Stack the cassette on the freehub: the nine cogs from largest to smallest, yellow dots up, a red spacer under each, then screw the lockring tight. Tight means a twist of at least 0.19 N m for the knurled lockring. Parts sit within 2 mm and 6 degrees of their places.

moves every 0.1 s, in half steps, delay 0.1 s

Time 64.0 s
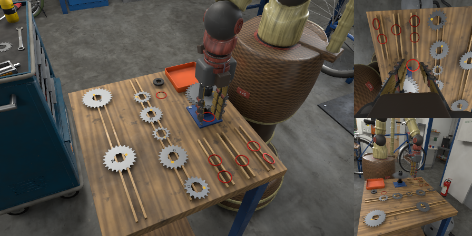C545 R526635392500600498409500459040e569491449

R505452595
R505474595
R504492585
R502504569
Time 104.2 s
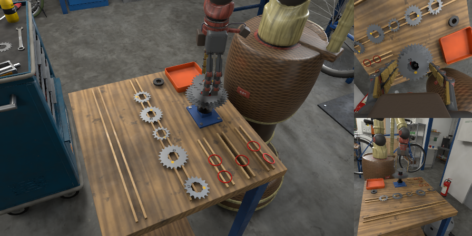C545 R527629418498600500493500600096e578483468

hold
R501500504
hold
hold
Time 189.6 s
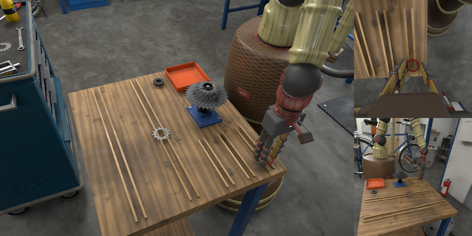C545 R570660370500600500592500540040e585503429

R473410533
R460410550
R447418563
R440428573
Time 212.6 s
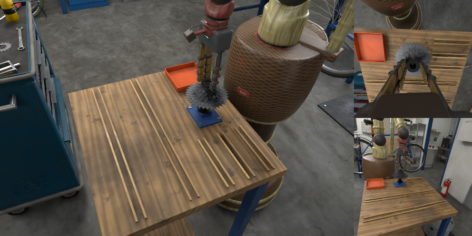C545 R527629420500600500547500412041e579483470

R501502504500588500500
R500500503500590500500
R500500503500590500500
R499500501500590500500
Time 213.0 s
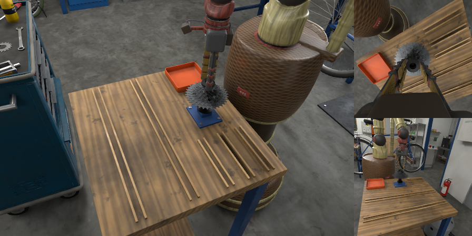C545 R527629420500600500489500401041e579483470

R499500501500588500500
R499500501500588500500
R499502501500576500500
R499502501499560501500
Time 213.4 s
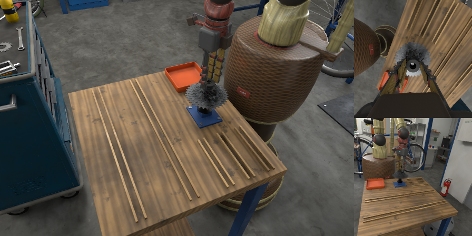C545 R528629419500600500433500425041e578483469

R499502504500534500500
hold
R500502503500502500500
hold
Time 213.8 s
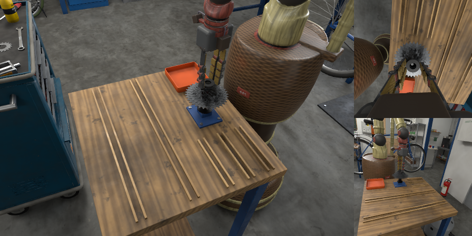C545 R527629419500600500419500441041e578483469

hold
R500500503
R500496503
R501496504
R503496506
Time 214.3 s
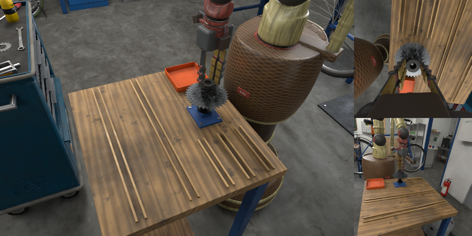C545 R527629419500600499419500441041e579483469

R503500506
R501502504
hold
hold
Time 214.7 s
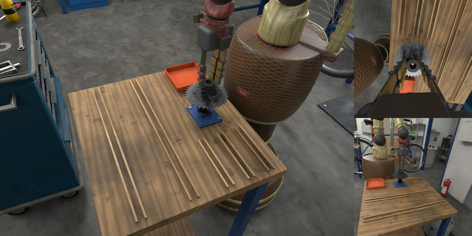C545 R528629420500600499419499441041e579483470

R500502503500534500500
R499502504500570500500
R499502504499588499500
R497502506499590499500
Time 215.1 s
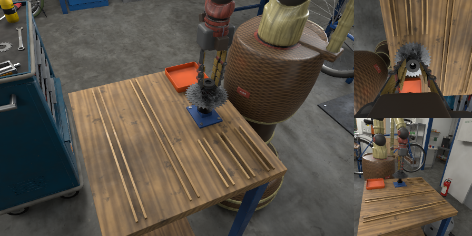C545 R528629420499600499405499468041e579483470

R497502506500590500500
R499502504501590499500
R501502504501590499500
R501502504500588500500
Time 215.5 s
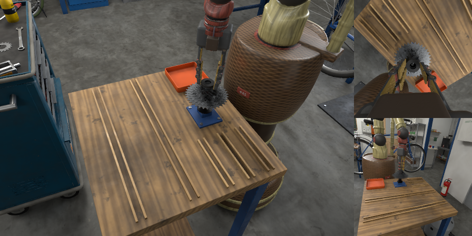C545 R527629419500600499404500529041e579483470

R501502504500576500500
R501504504500560500500
R501504504500534500500
hold
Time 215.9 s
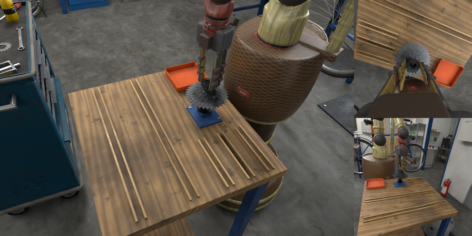C545 R527629419499600500429499571041e579483470

hold
hold
R500500503
R499498501
R500496503
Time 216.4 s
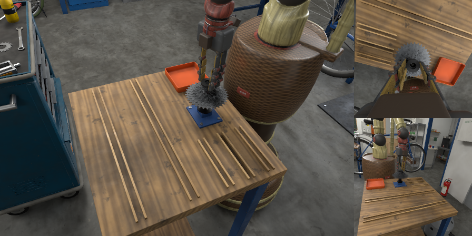C545 R527629419499600500431499572041e579483470

R503498503
R503500503
R503504503
hold
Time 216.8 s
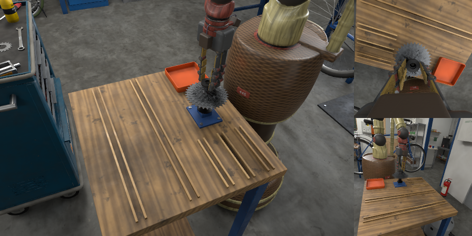C545 R527629419498600499431499572041e579483470

hold
R503504503500536497500
R503504503500570497500
R501504504500588500500
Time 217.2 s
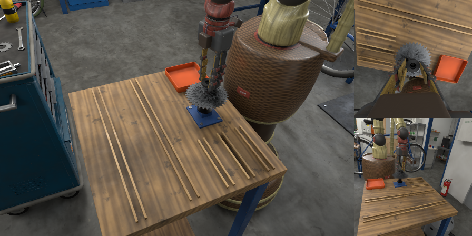C545 R527629419499600499443500582041e579483470

R499500504500590500500
R499496501500590500500
R499496501500588500500
R500496500500588500500
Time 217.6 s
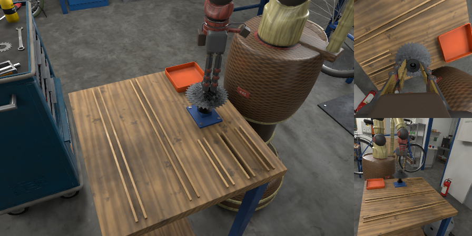C545 R527630419499600500502500600041e578483469

R500496500500586500500
R500498500500576500500
R501498501500558500500
R501498501500534500500
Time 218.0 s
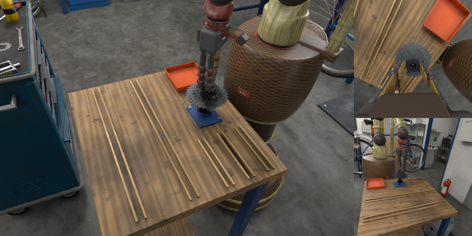C545 R527630420499600500555500583041e578483469

hold
hold
hold
R501498501500544500507
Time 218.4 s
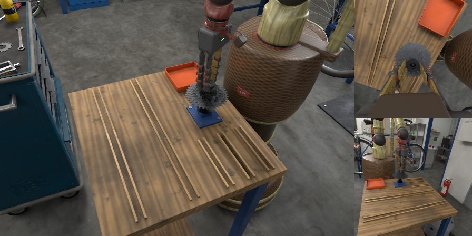C545 R527630420499600500563500577041e578483469

R501498501500588500500
R501498501500610500500
R500498503500612500500
R500498503500612500500
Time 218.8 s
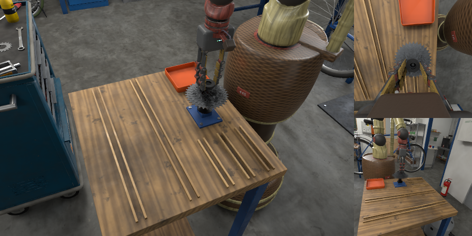C545 R527630420500600501596500530041e578483469

R499498501500610500500
R499498501500594500500
R499498501500574500514
R499498501500542500509
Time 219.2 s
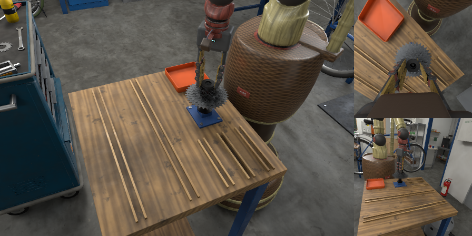C545 R527630420500600501592500460042e578483469

R501498501500516500500
hold
hold
hold
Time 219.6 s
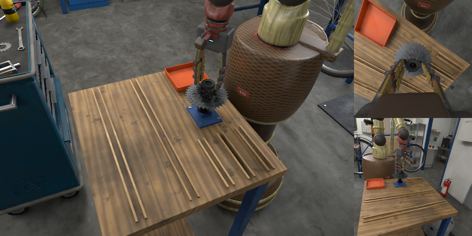C545 R527630420500600501586500449052e578483469

R500498503499494501500
R499498504500456500500
R500498503500416500500
R500496503500392500500
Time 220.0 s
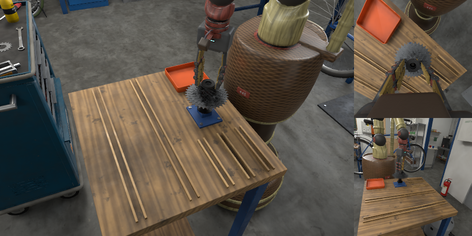C545 R527630420500600501594501466051e578483469

R500496503500388500500
R500496503500388500500
R500498503500388500500
R500498503500388500500
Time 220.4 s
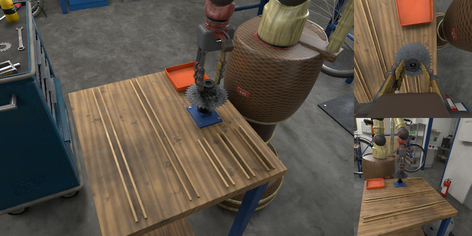C545 R527630419499600501590501543051e579483469

R500498503501388499500
R500496503501388499500
R500496503500388500500
R500496503500388500500
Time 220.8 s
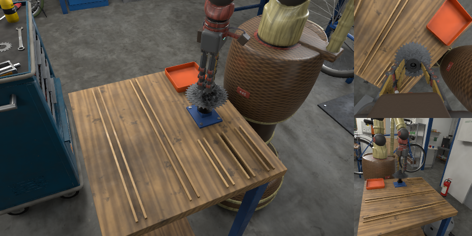C545 R527630419499600501533500594051e578483469

R501498504500388500500
R500498503500388500500
R500498503500390500500
R500496503500390500500
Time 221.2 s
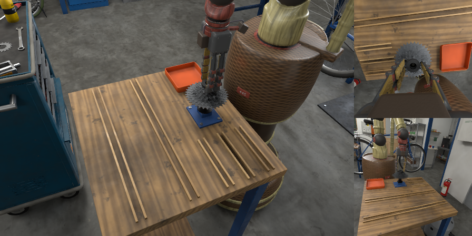C545 R527630419499600500456500590051e578483469

R500496503500388500500
R500496503500388500500
R500498503500388500500
R500498503500388500500
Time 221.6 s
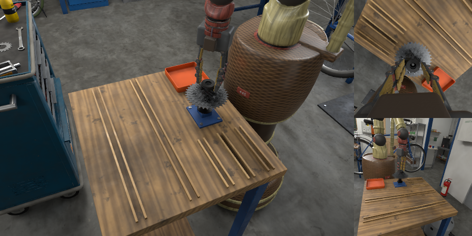C545 R528630419499600499405500532051e578483469

R500496503500388500500
R500496503500388500500
R500496503500388500500
R499498501500388500500
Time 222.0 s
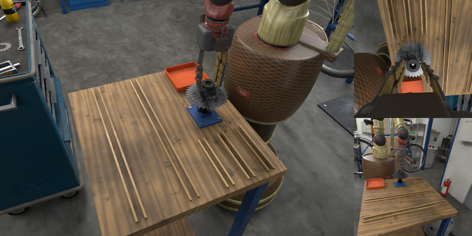C545 R528630420500600499411500455051e578483469

R499496501500388500500
R500496503500388500500
R500496503499388501500
R501498501499388501500
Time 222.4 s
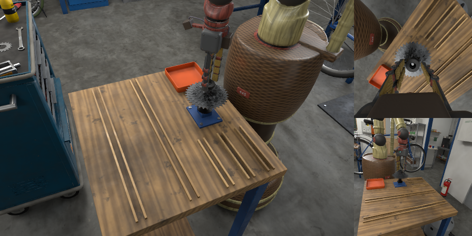C545 R527630420501600500469500405051e578483469

R501498501500392500500
R500498503500406500500
R500496503500426500500
R500496503500458500500
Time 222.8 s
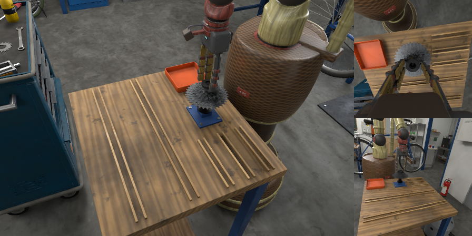C545 R527630420500600500539500408051e578483469

R501496504500484500500
R500498503
R500498503
R500498503500502500488
hold
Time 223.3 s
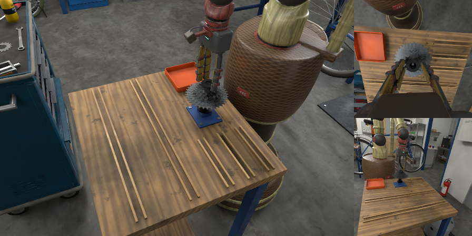C545 R527630420500600500550500414051e578483469

hold
hold
hold
hold
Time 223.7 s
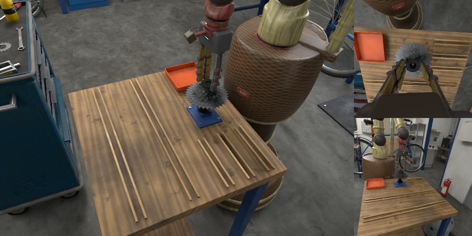C545 R527630420500600501550500413044e578483469

R500496503500506500500
R500496503500544500500
R500496503500584500500
R500496503499608501500
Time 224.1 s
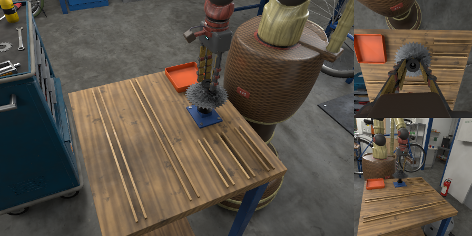C545 R527630420501600501540500408042e578483469

R500496503499612501500
R500496503500612500500
R500498503499612499500
R500498503499612499500
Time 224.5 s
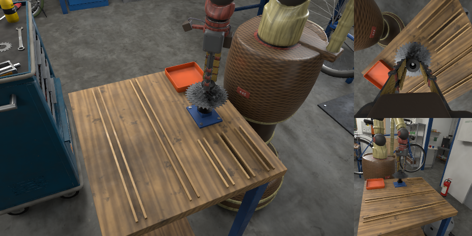C545 R528630420500600500465500406042e578483469

R500498503500612500500
R501498501500612500500
R501498501500612500500
R501498501497612500500
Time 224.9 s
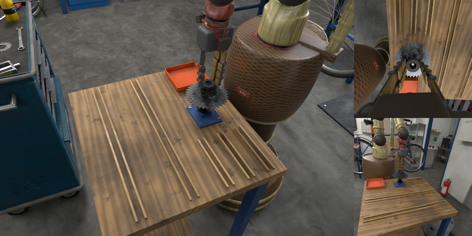C545 R528630420500600500409500459042e578483469

R500496503499612501500
R500496503499612501500
R500496500500612500500
R499496501500612500500
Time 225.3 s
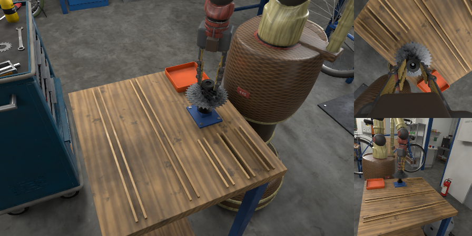C545 R528630420499600500407500536042e578483469

R499496501499612501500
R499496501499612501500
R499496501499612501500
R499496501499612501500
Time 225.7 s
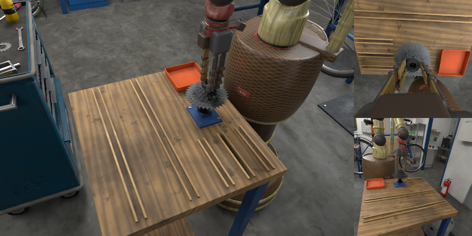C545 R527630419499600500460500592042e578483469

R499496501499612501500
R499496501499612501500
R500496503497612500500
R500498503499612501500
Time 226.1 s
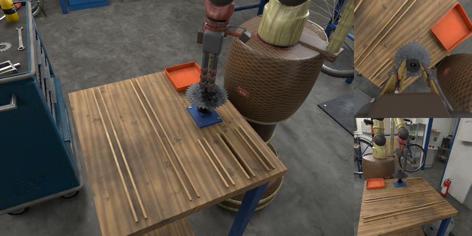C545 R527630419499600501537500593042e578483469

R500498503500612500500
R500498503500612500500
R500498503499614501500
R500498503499614501500
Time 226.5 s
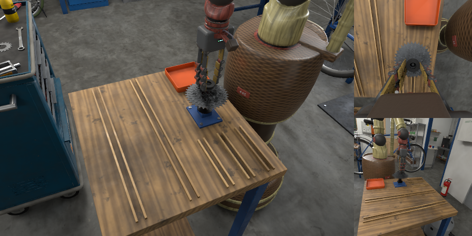C545 R527630420500600501592500539042e578483469

R500498503500610500500
R500496503500594500500
R500496503500574500514
R500496503499542501509
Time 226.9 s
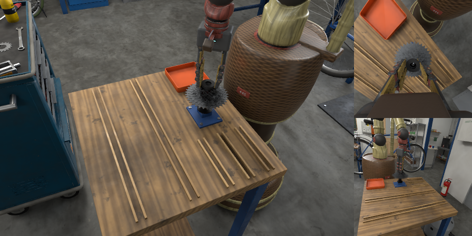C545 R527630420500600501594500465042e578483469

R500496503500516500500
R500496503500502500500
hold
hold
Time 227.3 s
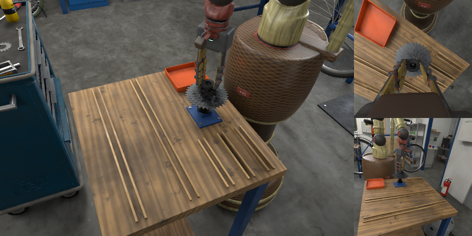C545 R527630420500600501586500448043e578483469

hold
hold
R500498503500492500500
R500498503500456500500
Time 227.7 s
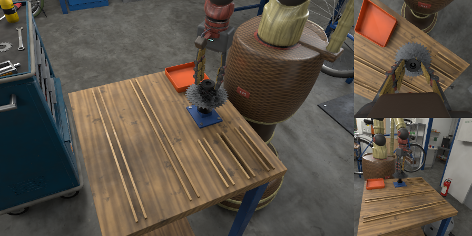C545 R527630420500600501586500448051e578483469

R500498503500416500500
R500498503500394500500
R500496503500388500500
R500496503500388500500
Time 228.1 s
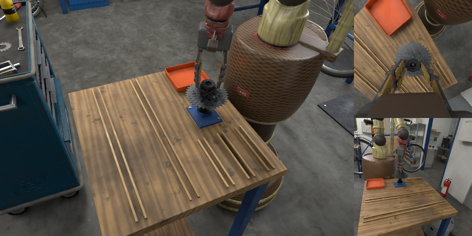C545 R527630420500600501600500494051e578483469

R500496503500388500500
R500498503500388500500
R500498503500388500500
R500498503500388500500
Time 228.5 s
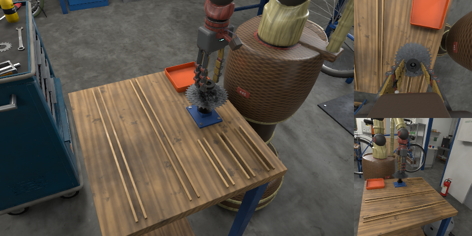C545 R527630419499600501574500567051e578483469

R500498503501388499500
R500496503501388499500
R500496503500388500500
R500496503500388500500
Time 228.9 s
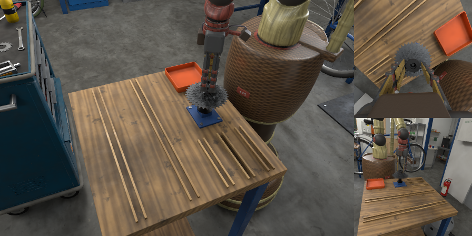C545 R527630419499600501504499600051e578483469

R500498503500388500500
R500498503500388500500
R500496503500390500500
R500496503500390500500
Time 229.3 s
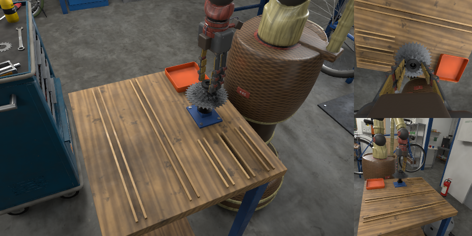C545 R527630419499600500432500573051e578483469

R500496503500388500500
R500498503500388500500
R500498503500388500500
R500498503500388500500
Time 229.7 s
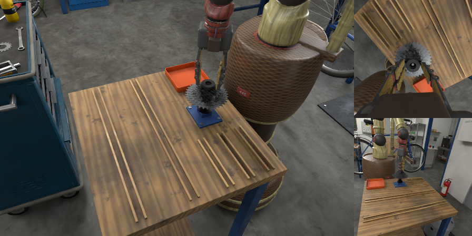C545 R528630419500600499400500503051e578483469

R500496503500388500500
R501496501500388500500
R501496501500388500500
R500498503500388500500
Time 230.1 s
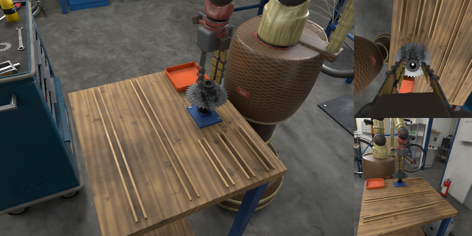C545 R528630420500600500428500431051e578483469

R500498503500388500500
R500498503500388500500
R500496503500392500500
R500496503500406500500
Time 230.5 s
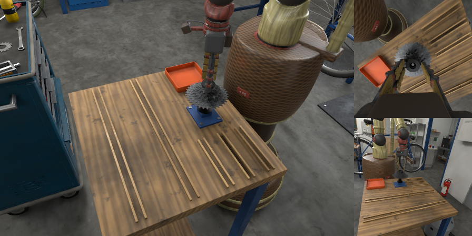C545 R528630420501600500498500400051e578483469

R500498503500426500500
R500498503500458500500
R500498503499484499500
hold
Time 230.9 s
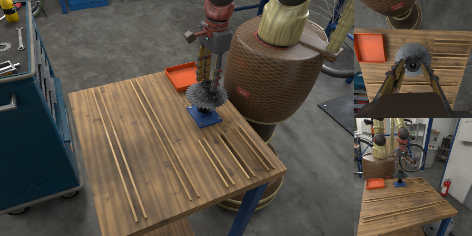C545 R527630420500600501549501413051e578483469

hold
R501496501500502500488
hold
hold
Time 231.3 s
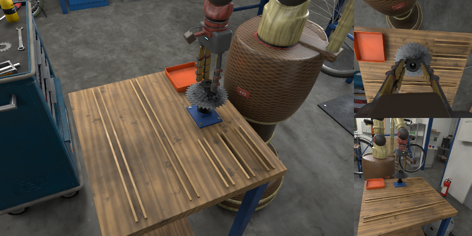C545 R527630420501600500550500413051e578483469

R500498503
hold
hold
R500498503499506501500
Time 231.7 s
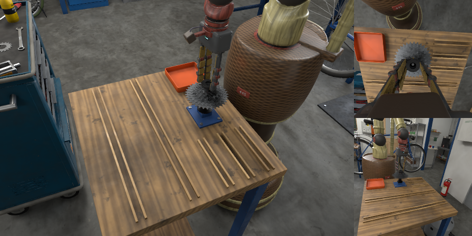C545 R527630420501600501550500413042e578483469

R500498503499544501496
R500498503500584500500
R500498503500608500500
R500498503500612500500
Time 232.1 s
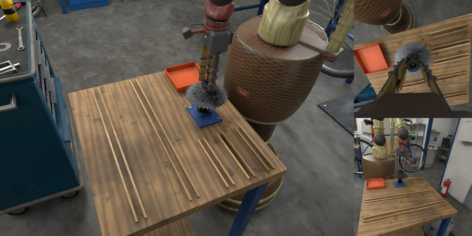C545 R527630420501600500513500401042e578483469

R500498503500612500500
R500498503499612499500
R500498503500612500500
R500498503500612500500
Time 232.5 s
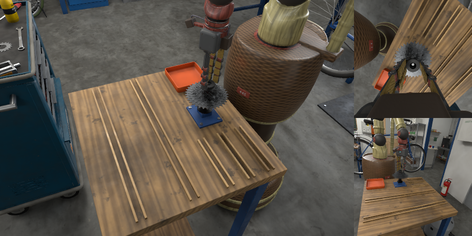C545 R528630420501600499439500421042e578483469

R500498503499612501500
R500498503499612501500
R500498503500612500500
R501498501500612500500
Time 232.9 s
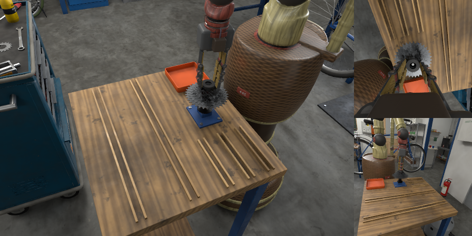C545 R528630420500600500401500488042e578483469

R500498503499612501500
R499498501499612501500
R499498501499612501500
R499498501500612500500
